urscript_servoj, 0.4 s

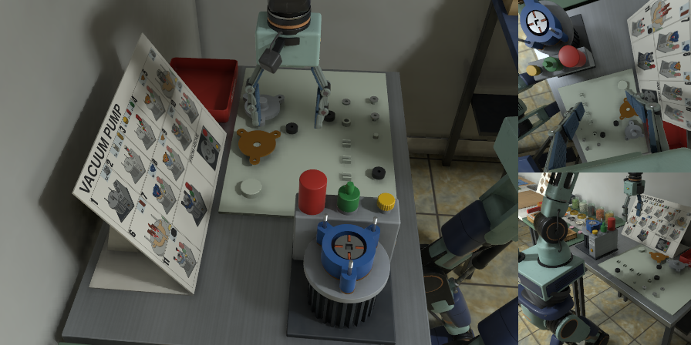R joints 18 20 11 97 -4 63 -86, 506 -80 243, 0 0 -100, 98 -18 0, 93. Torso joints 351. Base. Camera 602 641 873, -4 -68 -73, -100 9 -2
servoj([0.3227, 0.3577, 0.1943, 1.6910, -0.0711, 1.1036, -1.4974])
rq_move(84)
set_torso([0.351])
set_base([0.000, 0.000, 0.0000])

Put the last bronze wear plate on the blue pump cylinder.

servoj([0.4085, 0.4860, 0.1591, 1.6099, -0.0852, 1.0510, -1.6138])
